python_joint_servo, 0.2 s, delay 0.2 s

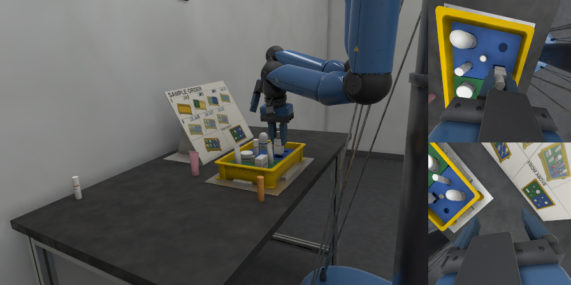R joints 22 -9 117 18 -99 -62, 404 -271 938, 24 23 -94, 70 -71 0, 94. L joints -43 -6 105 9 -95 -62, 306 -39 880, -4 -16 -99, -96 27 0, 25. Torso joints 786. Base. Camera 181 1010 1167, 31 -92 -26, -95 -30 -6
right.servo_j([0.377, -0.165, 2.046, 0.315, -1.727, -1.085])
right.gripper.move(0.094)
left.servo_j([-0.747, -0.097, 1.828, 0.152, -1.651, -1.075])
left.gripper.move(0.025)
torso.move(0.786)
base.move(0.000, 0.000, 0.000)

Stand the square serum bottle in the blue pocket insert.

left.servo_j([-0.741, -0.098, 1.795, 0.152, -1.618, -1.086])
left.gripper.move(0.000)
